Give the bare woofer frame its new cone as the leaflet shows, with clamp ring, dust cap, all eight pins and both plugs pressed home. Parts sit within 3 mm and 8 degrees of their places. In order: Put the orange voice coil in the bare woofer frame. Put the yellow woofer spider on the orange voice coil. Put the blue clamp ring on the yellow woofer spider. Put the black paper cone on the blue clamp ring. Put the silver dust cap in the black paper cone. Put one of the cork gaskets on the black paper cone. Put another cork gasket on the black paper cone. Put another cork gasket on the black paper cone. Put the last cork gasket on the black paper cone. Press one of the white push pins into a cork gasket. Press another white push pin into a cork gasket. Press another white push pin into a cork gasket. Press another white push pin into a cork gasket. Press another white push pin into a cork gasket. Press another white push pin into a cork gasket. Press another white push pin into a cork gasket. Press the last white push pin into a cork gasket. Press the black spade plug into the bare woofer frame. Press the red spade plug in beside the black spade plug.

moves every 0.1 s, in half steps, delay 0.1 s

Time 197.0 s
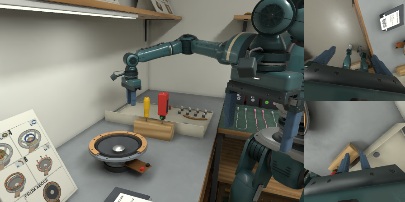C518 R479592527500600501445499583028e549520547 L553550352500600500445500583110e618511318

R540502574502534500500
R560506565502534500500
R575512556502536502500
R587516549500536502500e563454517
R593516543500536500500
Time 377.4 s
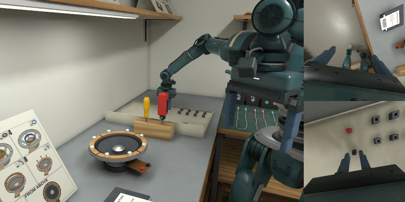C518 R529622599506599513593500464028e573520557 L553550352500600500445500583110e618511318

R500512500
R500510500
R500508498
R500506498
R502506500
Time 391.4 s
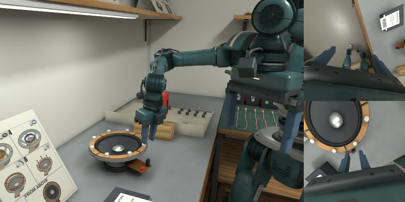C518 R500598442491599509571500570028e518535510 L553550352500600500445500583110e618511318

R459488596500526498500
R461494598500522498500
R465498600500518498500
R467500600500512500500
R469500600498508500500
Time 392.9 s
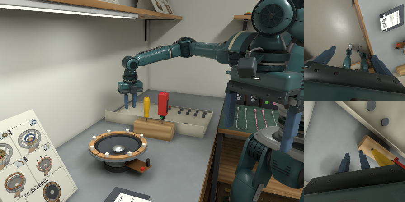C518 R479596524498600507590498544028e548524547 L553550352500600500445500583110e618511318

R541508598500512498500e545488526
R547514594500518496500
R549518589500520496500
R551522587500520496500
R551524585500520496500
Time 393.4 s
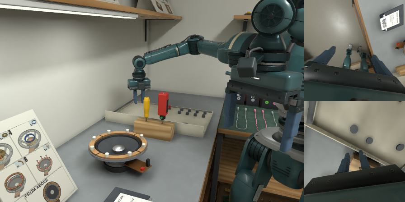C518 R490599550501600507594497533028e560521553 L553550352500600500445500583110e618511318

R549526583500520498500e529500510
R551528585500520498500
R553528585500520496500
R553526585500520496500
R551524583502520498500
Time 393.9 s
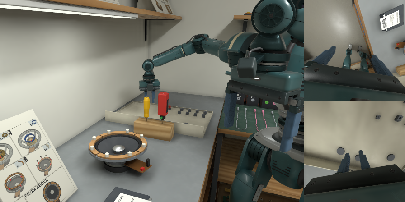C518 R504606574506600505599494514028e567520555 L553550352500600500445500583110e618511318

R551520583504522500500
R553516583504524502500
R559512581506524504500
R562510577508524504500
R568510576508526504500e531516508
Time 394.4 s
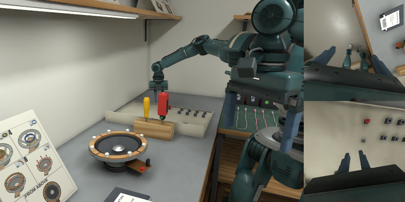C518 R519611597506600507600494492028e571522556 L553550352500600500445500583110e618511318

R568510572508526506500
R557514557508526506500
R542520542508526504500
R521528523506518502500
R504532508502508502500
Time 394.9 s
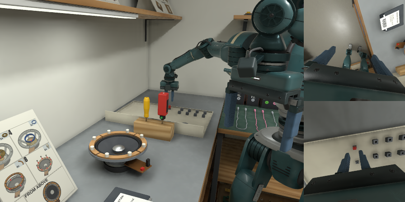C518 R535615614505599513595500467028e577526558 L553550352500600500445500583110e618511318

R498524500
R498514500
R500506500
R500502500
hold
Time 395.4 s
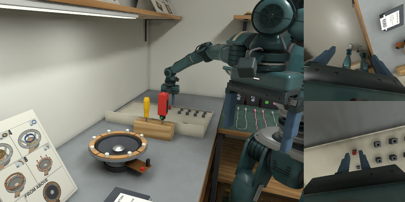C518 R535621615504599513593501464028e576530557 L553550352500600500445500583110e618511318

hold
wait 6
R500502500
R498506498502500498500
R496510496
R496512498
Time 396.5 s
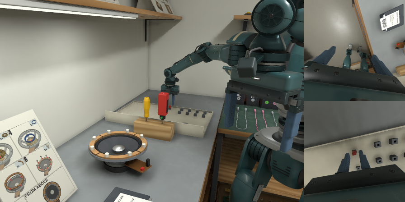C518 R535622615505599514593500464028e575530557 L553550352500600500445500583110e618511318

R498512500e500516498
R500512500
R502512500
R500512500e502518500
R500508500
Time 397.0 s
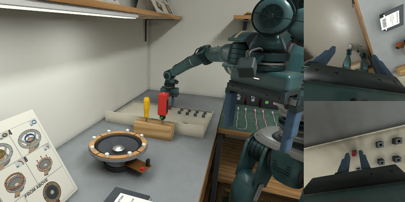C518 R535625615505599514593500464028e575534557 L553550352500600500445500583110e618511318

R500504500
Re502508500
hold
hold
hold
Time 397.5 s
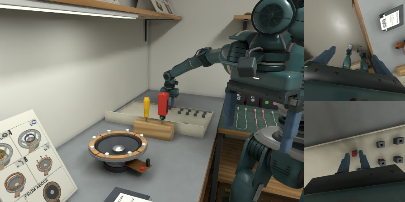C518 R535626615505599514593500464028e575536557 L553550352500600500445500583110e618511318

hold
R500500500500500500472
hold
hold
hold
hold
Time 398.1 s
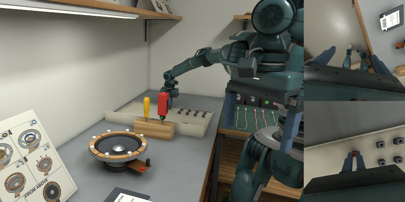C518 R535626615505599514593500464012e575536557 L553550352500600500445500583110e618511318

hold
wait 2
R500488498
R500474498e516490507
R500464498500496500500
R496458496498490498500
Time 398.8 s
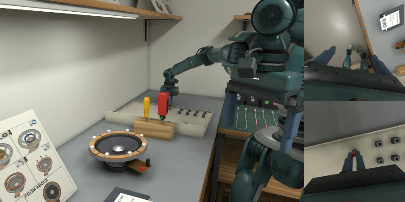C518 R535622614505599514593500464012e577535557 L553550352500600500445500583110e618511318

R483460485498478498500
R466468470498468498500
R451474451496466498500
R438476435496466498500
R432482428496466498500
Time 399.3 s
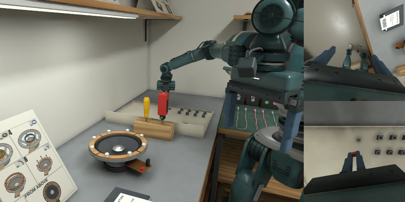C518 R526613606503599513599498489012e580528558 L553550352500600500445500583110e618511318

R432486426496466498500
R434484424496466498500
R438482421498466498500
R443480419498474498500
R449476419498484500500
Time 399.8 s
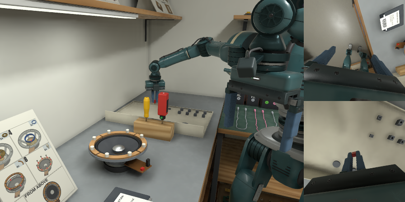C518 R508608585502599511598496521012e574524557 L553550352500600500445500583110e618511318

R453474416
R453474412500496502500
R453474412
R455474412500496502500
R455476410
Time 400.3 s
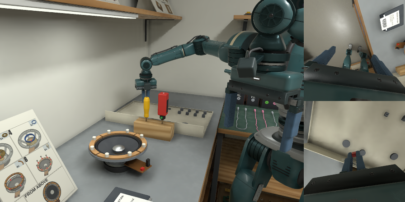C518 R495601561500599511596497527012e567522556 L553550352500600500445500583110e618511318

R453478408500496500500
R455482408500496500500
R457486408500496502500
R463490404500496502500
R472492399500496500500
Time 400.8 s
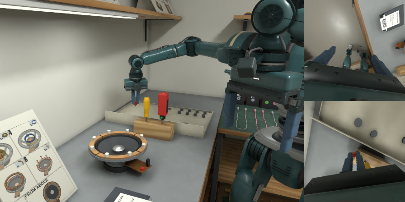C518 R483595536498599512595498531012e555523551 L553550352500600500445500583110e618511318

R482492397500494500500
R492492396500494502500
R500492398500496502500
R504492398500496500500
R508494399500494500500
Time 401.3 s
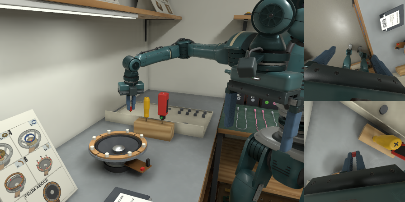C518 R480593507497599512594499535012e544526544 L553550352500600500445500583110e618511318

R512496399
R516496399500496500500
R518494397500494500500e456502456
R520494397
R523496401500496500500
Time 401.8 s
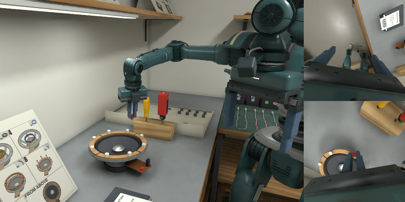C518 R484592479496599512592499540012e532528533 L553550352500600500445500583110e618511318

R525498400500494500500
R525498400500494502500e458502436
R527500402500490502500
R525504406500482500500
R525518410500472500500
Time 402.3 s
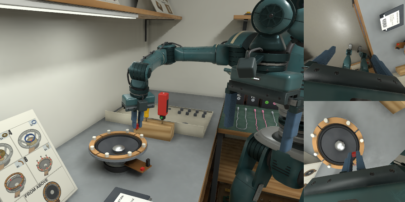C518 R491591451494599513589499546012e521529517 L553550352500600500445500583110e618511318

R525530414500466502500
R526540418498464502500
R524546425498464500500e485516439
R517546447500466500500
R506542468500472502500
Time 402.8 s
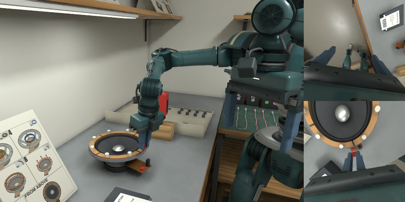C518 R498601429490599510569500572012e515534498 L553550352500600500445500583110e618511318

R499544488500482500500
R494542500498492500500
R492530506
R494516506
R498506502
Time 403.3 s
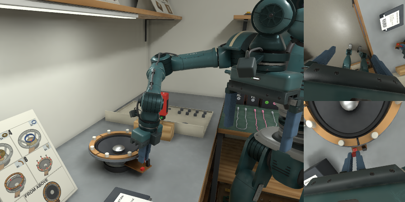C518 R497611428488599509561500580012e514538495 L553550352500600500445500583110e618511318

hold
R500500500
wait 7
R500504502
R500508502
R500512504
R500512502
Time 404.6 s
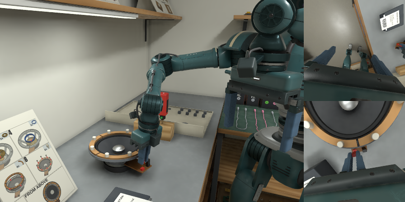C518 R497613428488599508561501579012e515539495 L553550352500600500445500583110e618511318

R500508502
R500504500
hold
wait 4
R500502500
R500504500
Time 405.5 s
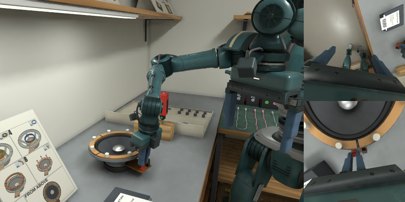C518 R497614428488599508561500579012e515540495 L553550352500600500445500583110e618511318

R500504500
R500504500
R502504500
R502504500
R502506500
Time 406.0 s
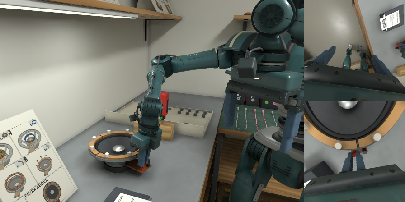C518 R497615428488599508561501579012e515540495 L553550352500600500445500583110e618511318

R500506500500500498500
R500506500
R500508500
R500510500
R502510502
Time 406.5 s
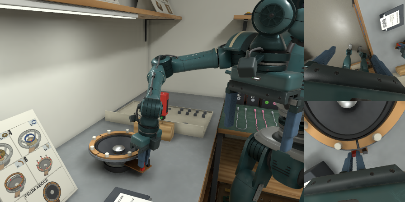C518 R497616428488599509561500579012e515541495 L553550352500600500445500583110e618511318

R502510502
R500512502
R500514500
R500514500
hold
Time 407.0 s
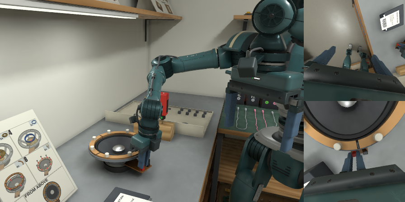C518 R497617428488599509561500579012e515541495 L553550352500600500445500583110e618511318

R500512500
R500514500
hold
R498502500500500500500
hold
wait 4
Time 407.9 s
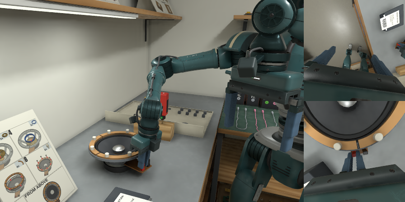C518 R497617428488599509561500579012e515541494 L553550352500600500445500583110e618511318

R498500500
hold
R498498498
hold
R500498500
hold
R500496500
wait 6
R500500500
hold
hold
hold
R500500500500500500514
R500500500500500500509
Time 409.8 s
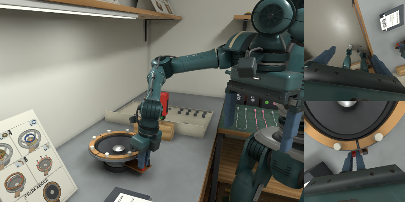C518 R497617428488599509561500579012e515541495 L553550352500600500445500583110e618511318

hold
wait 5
R500498500
R502492498
R502484498
R504478496
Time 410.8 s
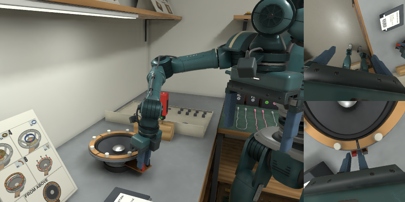C518 R497616428488599509561500579021e515541495 L553550352500600500445500583110e618511318

R506472496
R506468494
R506470494
R508476496
R506482498
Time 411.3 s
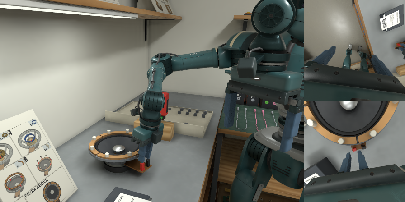C518 R499609427488599509561500579021e515538495 L553550352500600500445500583110e618511318

hold
hold
hold
hold
hold
R506494498500500500540
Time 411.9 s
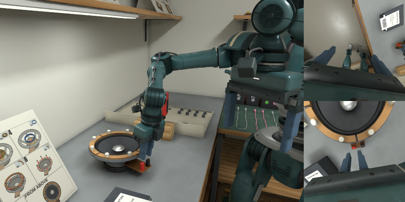C518 R499606427488599509561500579021e514538495 L553550352500600500445500583110e618511318

R512488497500500500540
R518478497500500500540
R522470497500500500540
R530462494500500500537
R534458494
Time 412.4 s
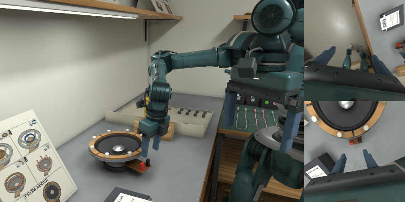C518 R504601426488599509561500579056e514536495 L553550352500600500445500583110e618511318

R536458494e496478496
R536458494
R540456494
R540456496
R534462496
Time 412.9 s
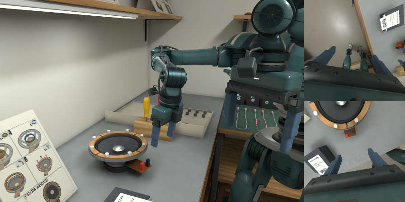C518 R514589424488599508561501579080e513531494 L553550352500600500445500583110e618511318

R528468494
R520476495
R514486497
R508494498
hold
